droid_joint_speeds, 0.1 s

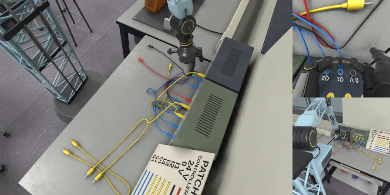R joints -15 74 -8 85 -30 -2 -45, 864 107 46, 41 -1 -91, 2 100 -1, 0, tips 0 -12 159, 30 94 176, 0 8 162, -30 94 176. Torso joints 855. Camera 811 -469 712, -15 44 -89, 93 37 3

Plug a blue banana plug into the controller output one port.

[0.02, 0.00, 0.02, -0.03, -0.01, 0.03, -0.01, 1.00, 0.000, 0.000, 0.000, 0.000, 0.000, 0.000, 0.000, 0.000, 0.000, 0.000, 0.000, 0.000, 0.000]
